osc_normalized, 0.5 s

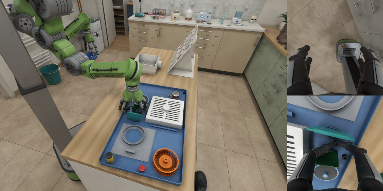R 232 -501 21, 2 2 -100, -77 64 0, 10, tips 18 -9 146, 18 17 148, -18 74 146, -18 -59 147. L 373 268 56, 0 0 -100, 0 -100 0, 126, tips 18 74 147, 18 -74 147, -18 -74 147, -18 74 147. Base. Camera -90 -942 581, 51 58 -64, 76 -65 1

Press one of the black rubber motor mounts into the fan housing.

[0.000, 0.000, 0.000, 0.000, 0.000, 0.000, 0.78, 0.006, -0.066, 0.014, 0.000, 0.050, 0.002, 0.000, 0.000, 0.000, 0.000, 0.000, 0.000, 0.000, 0.000, 0.000, 0.000, 0.000, 0.000, -1.00, 0.000, 0.000, 0.000, 0.000, 0.000, 0.000, 0.000, 0.000, 0.000, 0.000, 0.000, 0.000, 0.000, 0.000, 0.000]
